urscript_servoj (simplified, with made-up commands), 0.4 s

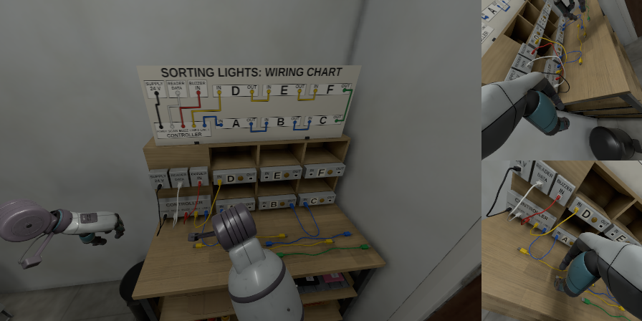R joints 30 -2 -32 125 -12 -106 24, 561 40 153, 3 0 -100, 100 3 3, 11, tips 22 36 153, 23 80 155, 8 55 93. L joints 75 89 -79 116 83 -33 -33, 575 463 155, 28 21 -94, -60 80 0, 11, tips 22 -36 153, 24 -80 155, 9 -55 93. Torso joints 540. Base. Head 0 29. Camera 157 0 695, 88 0 -48, 0 -100 0
right: servoj([0.5323, -0.0275, -0.5547, 2.1884, -0.2102, -1.8567, 0.4245])
right: rq_move(231)
right: set_thumb([0.022, 0.036, 0.153])
right: set_index([0.023, 0.080, 0.155])
right: set_middle([0.008, 0.055, 0.093])
left: servoj([1.3110, 1.5600, -1.3730, 2.0289, 1.4467, -0.5823, -0.5718])
left: rq_move(232)
left: set_thumb([0.022, -0.036, 0.153])
left: set_index([0.024, -0.080, 0.155])
left: set_middle([0.009, -0.055, 0.093])
set_torso([0.540])
set_base([0.000, 0.000, 0.0000])
set_head([-0.0012, 0.5008])

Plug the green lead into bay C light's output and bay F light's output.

right: servoj([0.5488, 0.0113, -0.5660, 2.1949, -0.1826, -1.8667, 0.4914])
right: rq_move(219)
right: set_thumb([0.022, 0.032, 0.154])
right: set_index([0.023, 0.083, 0.155])
left: servoj([1.3121, 1.5591, -1.3720, 2.0413, 1.4148, -0.5919, -0.5226])
left: set_index([0.023, -0.079, 0.155])
set_base([0.000, 0.000, 0.0002])
